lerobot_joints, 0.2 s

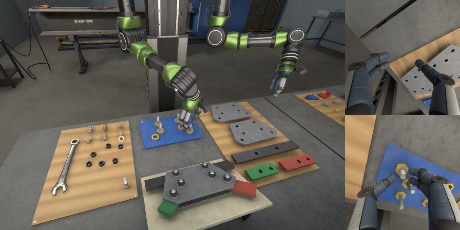R joints -24 -2 89 36 -87 83, 398 -16 47, 8 -4 -100, 48 -87 8, 25, tips 0 -22 145, 12 21 146, -12 20 146. L joints 51 -6 106 40 -96 99, 354 450 132, 0 0 -100, 82 -57 0, 55, tips 0 37 146, 12 -36 146, -12 -36 146. Torso joints 822. Base. Camera 890 -260 537, -74 24 -63, 28 96 4
{"right_j1.pos": -24.4, "right_j2.pos": -1.9, "right_j3.pos": 88.6, "right_j4.pos": 35.8, "right_j5.pos": -87.5, "right_j6.pos": 82.5, "right_grip.pos": 20, "right_thumb_x.pos": 0.0, "right_thumb_y.pos": -21.8, "right_thumb_z.pos": 145.4, "right_index_x.pos": 11.5, "right_index_y.pos": 21.1, "right_index_z.pos": 146.5, "right_middle_x.pos": -11.5, "right_middle_y.pos": 19.9, "right_middle_z.pos": 146.3, "left_j1.pos": 51.3, "left_j2.pos": -5.6, "left_j3.pos": 106.0, "left_j4.pos": 40.0, "left_j5.pos": -95.7, "left_j6.pos": 99.5, "left_grip.pos": 44, "left_thumb_x.pos": 0.0, "left_thumb_y.pos": 36.5, "left_thumb_z.pos": 145.6, "left_index_x.pos": 11.5, "left_index_y.pos": -35.9, "left_index_z.pos": 146.4, "left_middle_x.pos": -11.5, "left_middle_y.pos": -35.9, "left_middle_z.pos": 146.4, "t1.pos": 822.1, "forward.pos": 0.0, "left.pos": 0.0, "turn_left.pos": 0.0}

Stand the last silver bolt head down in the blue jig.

{"right_j1.pos": -24.2, "right_j2.pos": -2.3, "right_j3.pos": 92.3, "right_j4.pos": 35.8, "right_j5.pos": -90.3, "right_j6.pos": 84.2, "right_grip.pos": 21, "right_thumb_x.pos": 0.0, "right_thumb_y.pos": -22.9, "right_thumb_z.pos": 145.3, "right_index_x.pos": 11.5, "right_index_y.pos": 21.6, "right_index_z.pos": 146.2, "right_middle_x.pos": -11.5, "right_middle_y.pos": 20.6, "right_middle_z.pos": 146.1, "left_j1.pos": 51.3, "left_j2.pos": -5.6, "left_j3.pos": 106.0, "left_j4.pos": 40.0, "left_j5.pos": -95.7, "left_j6.pos": 99.4, "left_grip.pos": 44, "left_thumb_x.pos": 0.0, "left_thumb_y.pos": 36.5, "left_thumb_z.pos": 145.7, "left_index_x.pos": 11.5, "left_index_y.pos": -35.6, "left_index_z.pos": 146.3, "left_middle_x.pos": -11.5, "left_middle_y.pos": -35.6, "left_middle_z.pos": 146.3, "t1.pos": 822.1, "forward.pos": 0.0, "left.pos": 0.0, "turn_left.pos": 0.0}
